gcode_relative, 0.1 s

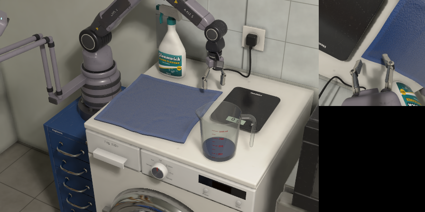R 502 -1 49, 0 0 -100, -63 -77 0, 54. Camera 1103 -1327 939, -44 70 -56, 86 51 -3

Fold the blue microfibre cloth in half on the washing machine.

G91 G1 X3.5 Y5.7 Z-4.5 A0.0 B0.0 C0.0 S31.6
